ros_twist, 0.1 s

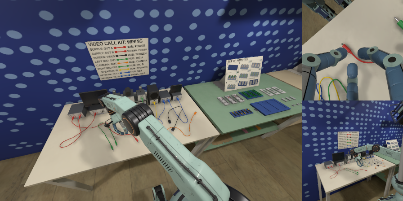R 436 279 93, -55 -30 -78, 68 38 -63, 20, tips 0 -18 147, 16 9 147, -16 9 147. Base. Head -14 44. Camera 53 190 731, 70 -17 -69, -24 -97 0

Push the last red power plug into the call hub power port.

twist: {linear: {x: 0.000, y: 0.000, z: 0.000}, angular: {x: 0.00, y: 0.00, z: 0.00}}
gripper: {position: 0.021}
thumb: {thumb_x: 0.000, thumb_y: 0.000, thumb_z: 0.000}
index: {index_x: 0.000, index_y: 0.000, index_z: 0.000}
middle: {middle_x: 0.000, middle_y: 0.000, middle_z: 0.000}
cmd_vel: {linear: {x: 0.000, y: -0.096}, angular: {z: 0.00}}
head: {pan: 0.00, tilt: 0.00}
